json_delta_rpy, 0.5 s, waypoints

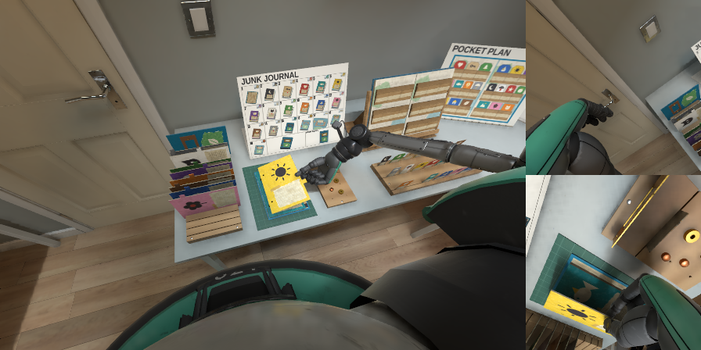R 397 -228 51, 1 98 -21, -13 -21 -97, 0, tips 15 42 124, 17 55 124, 6 45 63, -10 43 56, -22 42 51. L 406 274 507, 0 0 -100, -100 0 0, 96, tips 15 12 123, 21 -106 124, 4 -106 125, -13 -107 122, -28 -104 102. Base. Head -14 54. Camera 83 -18 578, 54 -14 -83, -25 -97 1

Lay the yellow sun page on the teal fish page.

{"right": {"position": {"x": 0.5, "y": 3.2, "z": -0.7}, "rotation": {"roll": 2.1, "pitch": 0.1, "yaw": 0.9}, "thumb": {"thumb_x": 1.4, "thumb_y": 5.2, "thumb_z": -2.2}, "index": {"index_x": 0.2, "index_y": -5.1, "index_z": -2.2}, "middle": {"middle_x": 0.0, "middle_y": 0.1, "middle_z": 0.6}, "ring": {"ring_x": -0.1, "ring_y": 0.2, "ring_z": -0.1}, "little": {"little_x": 0.5, "little_y": -0.9, "little_z": 0.6}}, "left": {"position": {"x": 0.0, "y": 0.3, "z": -0.1}}, "base": {"forward": -0.1, "left": -0.1, "turn_left": 0.0}}
